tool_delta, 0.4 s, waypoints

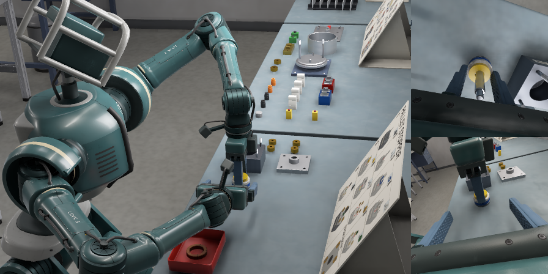R 2 880 1431, 22 29 93, 97 0 -23, 105. L 28 907 1528, 0 100 0, 23 0 97, 44. Base. Camera 943, -3 46 89, 100 7 0

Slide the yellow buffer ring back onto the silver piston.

R500500500 L500500471500500500490 B500500500
